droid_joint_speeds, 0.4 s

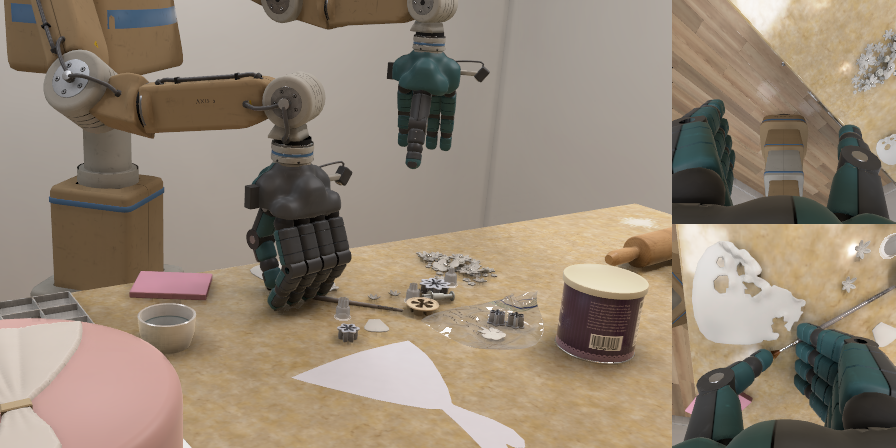R joints 25 34 72 33 -99 32, 533 -461 28, 0 0 -100, 83 -56 0, 32, tips 0 -30 179, 43 28 183, 14 28 183, -14 28 183, -43 28 183. L joints 70 -7 32 8 -97 114, 664 -9 156, 0 0 -100, 0 -100 0, 156, tips 0 97 180, 43 -93 183, 14 -93 183, -14 -93 183, -43 -93 183. Torso joints 691. Camera 815 -1515 456, -19 94 -30, 97 22 6

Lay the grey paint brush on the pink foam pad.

[0.01, -0.01, 0.00, -0.02, 0.00, 0.26, 0.84, 0.000, 0.004, 0.003, 0.000, -0.009, 0.000, 0.000, -0.009, 0.000, 0.000, -0.009, 0.000, 0.000, -0.009, 0.000, 0.00, 0.00, 0.00, 0.00, 0.00, 0.00, 0.00, 0.000, 0.000, 0.000, 0.000, 0.000, 0.000, 0.000, 0.000, 0.000, 0.000, 0.000, 0.000, 0.000, 0.000, 0.000, 0.000]
